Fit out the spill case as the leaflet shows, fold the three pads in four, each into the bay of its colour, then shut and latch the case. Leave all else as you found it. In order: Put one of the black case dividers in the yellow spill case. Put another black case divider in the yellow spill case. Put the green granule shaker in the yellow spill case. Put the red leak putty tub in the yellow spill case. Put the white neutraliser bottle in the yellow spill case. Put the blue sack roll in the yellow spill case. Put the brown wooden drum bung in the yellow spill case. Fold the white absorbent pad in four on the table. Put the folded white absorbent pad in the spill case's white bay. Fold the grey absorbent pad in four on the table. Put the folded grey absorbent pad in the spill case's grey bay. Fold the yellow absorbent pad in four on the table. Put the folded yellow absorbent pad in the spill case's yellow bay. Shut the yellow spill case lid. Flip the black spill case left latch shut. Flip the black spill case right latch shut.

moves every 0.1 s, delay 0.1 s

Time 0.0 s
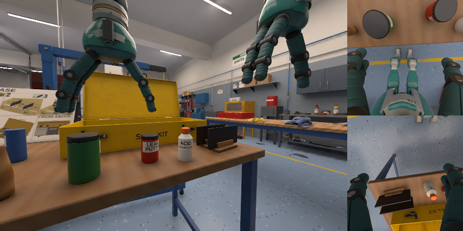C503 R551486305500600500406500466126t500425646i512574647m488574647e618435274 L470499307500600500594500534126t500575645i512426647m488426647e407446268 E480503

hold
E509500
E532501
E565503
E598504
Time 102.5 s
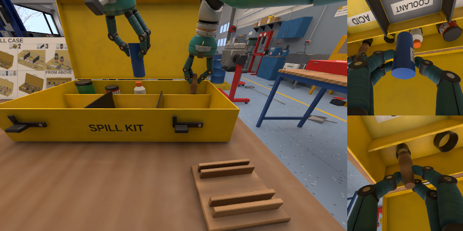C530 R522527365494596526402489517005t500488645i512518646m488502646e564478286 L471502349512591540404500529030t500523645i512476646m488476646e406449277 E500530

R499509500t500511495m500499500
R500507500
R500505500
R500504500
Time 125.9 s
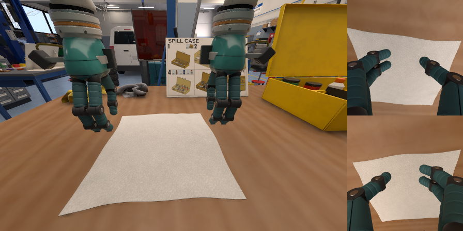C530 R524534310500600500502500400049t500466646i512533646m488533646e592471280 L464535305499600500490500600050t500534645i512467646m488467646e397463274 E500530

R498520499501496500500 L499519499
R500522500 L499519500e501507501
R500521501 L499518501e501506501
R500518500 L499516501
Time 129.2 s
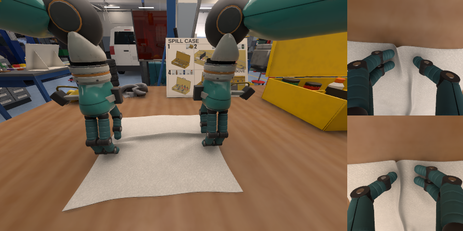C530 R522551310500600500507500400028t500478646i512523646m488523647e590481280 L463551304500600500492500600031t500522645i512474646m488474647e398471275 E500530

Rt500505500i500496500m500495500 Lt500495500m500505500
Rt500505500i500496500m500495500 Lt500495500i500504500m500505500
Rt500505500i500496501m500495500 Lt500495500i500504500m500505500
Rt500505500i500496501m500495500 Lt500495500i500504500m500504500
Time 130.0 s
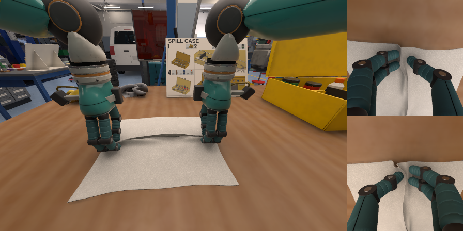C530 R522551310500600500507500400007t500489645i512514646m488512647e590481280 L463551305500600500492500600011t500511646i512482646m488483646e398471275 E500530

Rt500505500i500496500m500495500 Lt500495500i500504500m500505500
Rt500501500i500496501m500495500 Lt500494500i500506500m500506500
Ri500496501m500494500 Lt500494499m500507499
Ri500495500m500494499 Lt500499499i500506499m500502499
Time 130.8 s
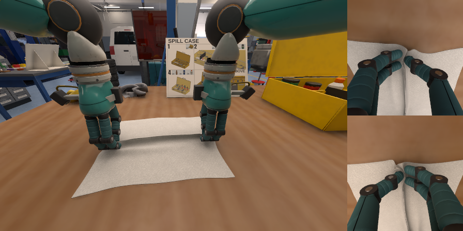C530 R522550310500600500507500400000t500489646i512506647m488506647e590481280 L463551305499600500492500600002t500507646i512487647m488487647e398471275 E500530

Ri500499499m500499499 Lt500490496
Rt500505498i500498499m500496499
Rt500509496i500495497m500493497
Rt500509496
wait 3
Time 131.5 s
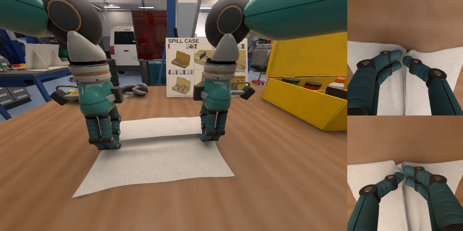C530 R522551310500600501507501400000t500490645i512505646m488506646e590481280 L463551305500600500492500600001t500505646i512487647m488487647e398471275 E500530

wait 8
R502502500t500513494i500491496m500491496 L499501500t500487494i500510497m500511496
R503499499t500516493i500488495m500488495 L499499500t500484491i500513495m500515494
R502496499t500517492 L500496500
R501492500 L499493500t500485492
R501491500i500488494 L499491500
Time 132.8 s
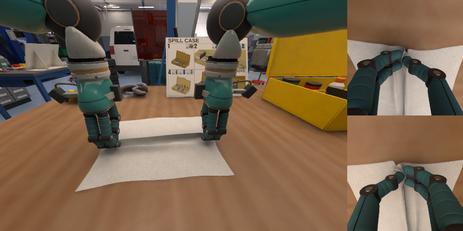C530 R523549309500600500507500400000t500491645i512505646m488505646e591480280 L463549305500600500492500600000t500503645i512488647m488488647e397470275 E500530

R501492499m500488494 L499491499
R501493499 L499491500
R501492499 L499491500
R501487500m500488495 L499487500
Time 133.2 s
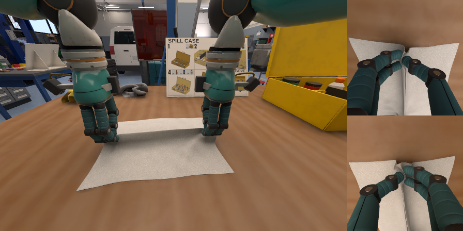C530 R523545309500600500507500400000t500491645i512505646m488505646e591478280 L463545305500600500492499600000t500503645i512488647m488488647e397468274 E500530

R500482501 L499481500
R499477501e500484502 L499477500
R500475500 L500475501
R501473500 L500474500
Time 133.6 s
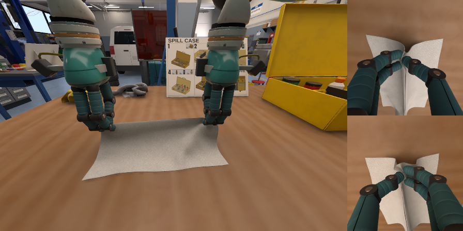C530 R522538309500600500507500400000t500491645i512505646m488505646e591474280 L463537305500600500492499600000t500503645i512488647m488488647e396464274 E500530

R501472501 L500473499
R501473500 L499473499
R501474500 L499474499e499484496
R502476500 L499476499e500485497
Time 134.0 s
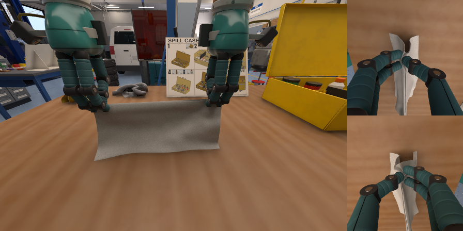C530 R522524309500600500507500400000t500491645i512505646m488505646e592467281 L463524305500600500492499600000t500503645i512488647m488488647e395458273 E500530

R502478501 L499479500e500488497
R502485501 L499485500
R501488501 L500489500
R501495500 L499496500
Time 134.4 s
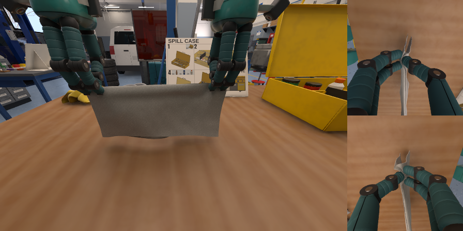C530 R523516309500600500507500400000t500491645i512505646m488505646e592462280 L463515304500600501492499600000t500503645i512488647m488488647e395453272 E500530

L499499500
hold
hold
L499500500500500500500
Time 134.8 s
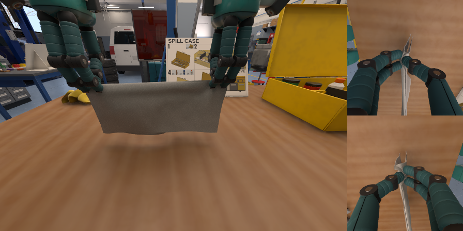C530 R523515309500600500507500400000t500491645i512505646m488505646e591461280 L463515304500600500492500600000t500503645i512488647m488488647e396452272 E500530

hold
hold
hold
hold
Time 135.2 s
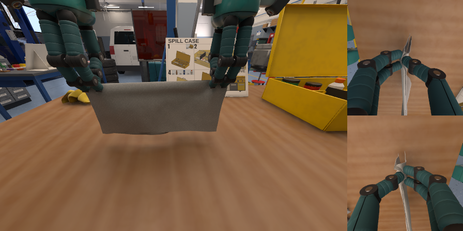C530 R523515309500600500507500400000t500491645i512505646m488505646e591461280 L463514304500600500492500600000t500503645i512488647m488488647e395452271 E500530

hold
hold
hold
hold
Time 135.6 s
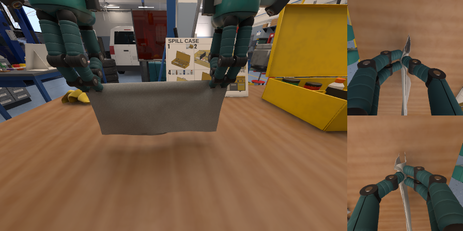C530 R523515309500600500507500400000t500491645i512505646m488505646e591461280 L463514304500600500492500600000t500503645i512488647m488488647e395452271 E500530

hold
hold
hold
hold
hold
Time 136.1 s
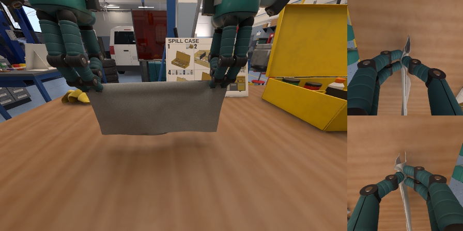C530 R523515309500600500507500400000t500491645i512505646m488505646e591461280 L463514304500600500492500600000t500503645i512488647m488488647e395452271 E500530

hold
R501505503 L499506504
R501510507 L499510508
R501514511 L498514511
R500516515 L498516513
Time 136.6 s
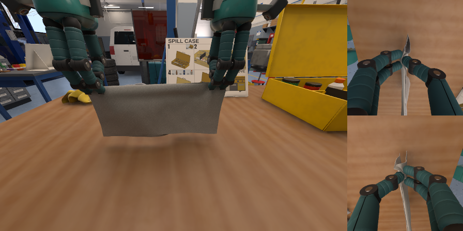C530 R523516311500600500507500400000t500491645i512505646m488505646e591462280 L463516306500600500492500600000t500503645i512488647m488488647e396453272 E500530

R500518515 L499517515
R500517515 L499516516
R499516516 L498517517
R498515517 L498517518
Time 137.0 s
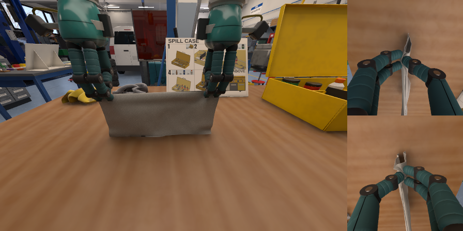C530 R522523317500600500507500400000t500491645i512505646m488505646e588466282 L463523312500600500492500600000t500503645i512488647m488488647e398457274 E500530

R499516517 L498516518
R499517517 L499515517
R499517517 L499516516
R499517516 L499516516
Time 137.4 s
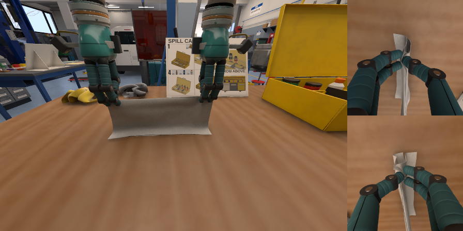C530 R522530324500600500507500400000t500491645i512505646m488504646e584470283 L462529320500600500492500600000t500503645i512488647m488488647e401462277 E500530

R499516515 L498516516
R499516515 L498516516
R499516516 L498517516
R500516517 L498517517
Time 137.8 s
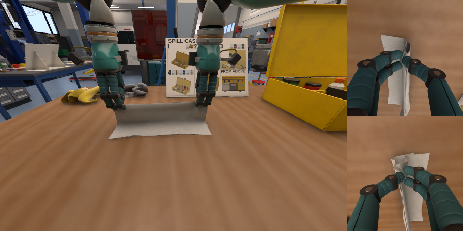C530 R521536331500600500507500400000t500491645i512505646m488504646e579474284 L462536327500600500492500600000t500503645i512488647m488488647e405466279 E500530

R500516516 L497517517
R500515516 L497518517
R500513515 L497516515
R500511514 L497513514
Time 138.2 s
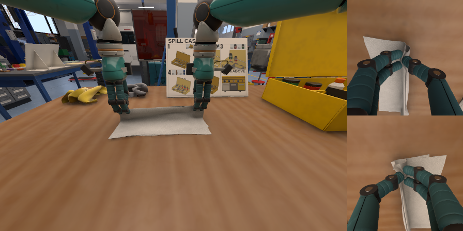C530 R521543338500600500507500400000t500491645i512505646m488504646e573478285 L461543334500600500492500600000t500503645i512487647m488488647e410471281 E500530

R500509513 L497511513
R500508511 L498510511
R500506509 L498508508
R500505506 L499505505
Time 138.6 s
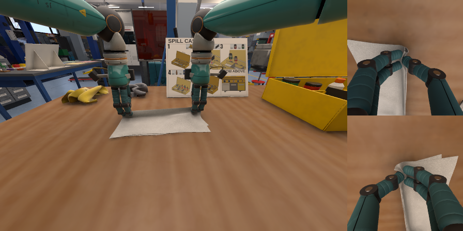C530 R520547344500600500507500400000t500491645i512504646m488504646e566480286 L460548340500600500492500600000t500503645i512487647m488488647e414474282 E500530

R500503503 L499503502
R501502501
hold
hold
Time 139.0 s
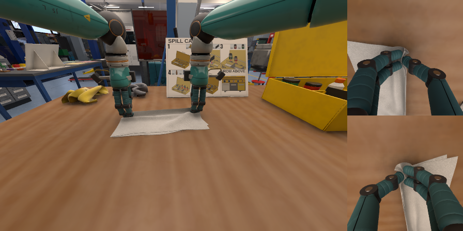C530 R520549345500600500507500400000t500491645i512504646m488504646e564480286 L460549341500600500492500600000t500503645i512487647m488488647e415475283 E500530

R500500502t500513493i500491495m500492495 L498500502t500489493i500510495m500511495
R500501504t500500498i500504499m500505499 L498500504t500503498i500500498m500500498
R501500506t500486500i500518500m500518500 L498500506t500520501i500489500m500488500
R501500507t500480501i500522501m500522501 L499499507t500525501i500484501m500484500
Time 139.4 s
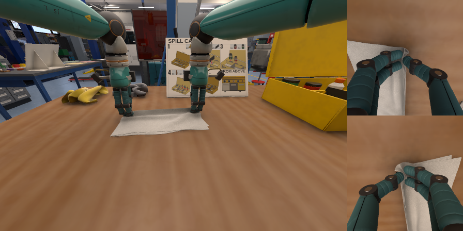C530 R520549346500600500507500400000t500491645i512506646m488506646e563481286 L460549342500600500492500600000t500504644i512488646m488488646e416475283 E500530

R499499507t500482501i500519501m500519501 L501498507t500521501m500485501
R498499506t500491500m500510500 L501498507m500492500
R498495507i500504500m500504500 L499496507i500497500
R498491507 L500492507t500501500
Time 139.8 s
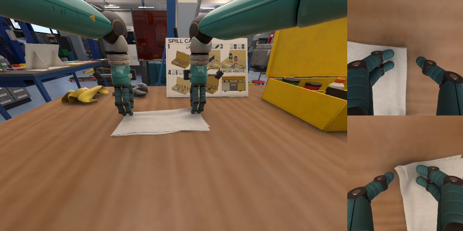C530 R520548349500600500507500400039t500471645i512527647m488527646e559480286 L459548345500600500492500600039t500529645i512473647m488472647e419475284 E500530

R499485505 L501486505
R500480501 L501481501
R502469492e522481503 L501470493
R504461483 L503462485
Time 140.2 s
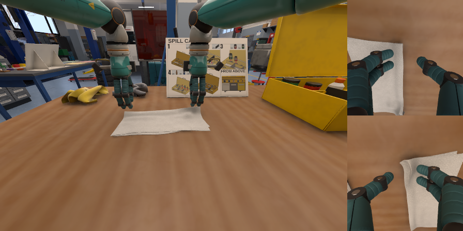C530 R519540351500600500507500400040t500471645i512528647m488528647e556477286 L460541346500600500492500600040t500529645i512472647m488472647e420472284 E500530

R505461481 L502461483
R502464483 L501466483
R500473487 L499475487
R499482492 L499482492
